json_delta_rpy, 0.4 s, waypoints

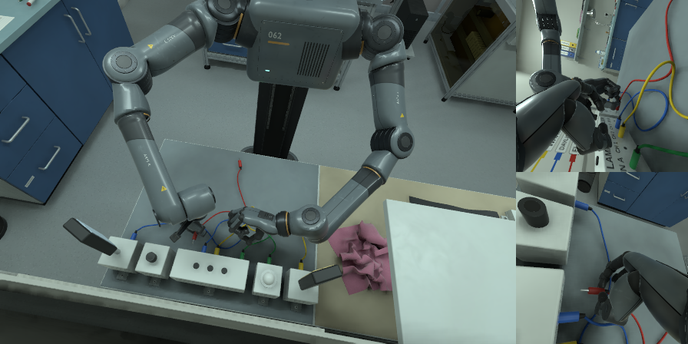R 571 -232 28, 26 31 -91, -50 -77 -40, 0, tips 16 34 107, 24 53 109, 6 45 63, -14 44 56. L 586 -110 99, 43 -55 -71, 47 81 -34, 11, tips 17 -27 107, 26 -66 109, 6 -44 75, -13 -40 66. Base. Camera 782 -77 793, -51 1 -86, -10 99 7

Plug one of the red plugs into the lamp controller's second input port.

{"right": {"position": {"x": 19.2, "y": -1.5, "z": -0.1}, "rotation": {"roll": 0.0, "pitch": 0.1, "yaw": 0.0}, "thumb": {"thumb_x": 4.5, "thumb_y": 12.0, "thumb_z": -6.0}, "index": {"index_x": -1.0, "index_y": -10.6, "index_z": -6.6}, "middle": {"middle_x": 0.0, "middle_y": 0.7, "middle_z": -0.7}, "ring": {"ring_x": 0.1, "ring_y": -0.4, "ring_z": -0.6}}, "left": {"position": {"x": -0.3, "y": 0.0, "z": 0.3}, "thumb": {"thumb_x": 0.0, "thumb_y": 0.1, "thumb_z": 0.0}, "index": {"index_x": 0.2, "index_y": 0.0, "index_z": 0.0}, "middle": {"middle_x": 0.0, "middle_y": 0.0, "middle_z": 0.1}, "ring": {"ring_x": -0.3, "ring_y": -0.8, "ring_z": -0.8}}}
